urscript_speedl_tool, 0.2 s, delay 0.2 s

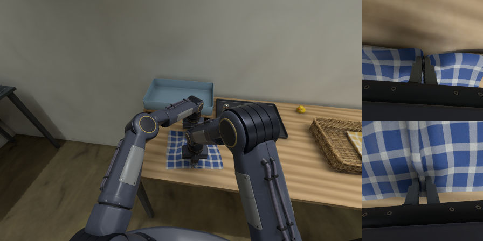R 61 709 416, 0 100 6, 100 0 -1, 11. L 64 710 593, 0 100 0, 100 0 -2, 3. Base. Head 8 45. Camera 724, 0 71 71, 100 0 0

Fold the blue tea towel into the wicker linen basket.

speedl(in_tool([0.007, 0.002, -0.055, 0.00, -0.01, 0.00]), a=5) # right
rq_move(242) # right
speedl(in_tool([0.003, 0.000, -0.055, 0.00, 0.00, 0.00]), a=5) # left
rq_move(255) # left
set_base([0.000, 0.000, 0.00])
set_head([0.00, 0.00])
